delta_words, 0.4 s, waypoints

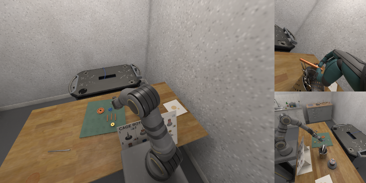R -38 586 512, 15 90 42, 63 -41 66, 0, tips 15 31 90, 16 46 92, 6 38 52. Base. Camera 818, 0 71 71, 100 0 0

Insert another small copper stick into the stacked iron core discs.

R right 57 up 18 away 45 tipaway 2 ccw 23 tipright 20t501505498i501495498m500500500 B500500500
